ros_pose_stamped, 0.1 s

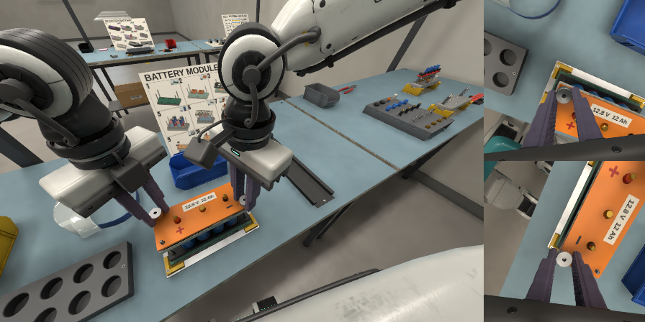R 324 -81 121, 0 2 -100, 87 49 1, 24. L 344 101 120, -1 -2 -100, 69 -72 1, 24. Base. Camera 147 -24 426, 68 -20 -71, -28 -96 0
right_pose: {position: {x: 0.3239, y: -0.0810, z: 0.1212}, orientation: {x: -0.507, y: -0.862, z: -0.006, w: 0.005}}
right_gripper: {position: 0.0238}
left_pose: {position: {x: 0.3444, y: 0.1006, z: 0.1202}, orientation: {x: 0.927, y: 0.374, z: -0.006, w: 0.007}}
left_gripper: {position: 0.0235}
base: {forward: 0.0000, left: 0.0000, turn_left: 0.000}

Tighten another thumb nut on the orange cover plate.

right_pose: {position: {x: 0.3241, y: -0.0831, z: 0.1212}, orientation: {x: -0.707, y: -0.707, z: 0.001, w: 0.001}}
right_gripper: {position: 0.0125}
left_pose: {position: {x: 0.3479, y: 0.1056, z: 0.1202}, orientation: {x: 0.991, y: 0.135, z: 0.001, w: 0.001}}
left_gripper: {position: 0.0125}
base: {forward: 0.0000, left: 0.0001, turn_left: 0.000}
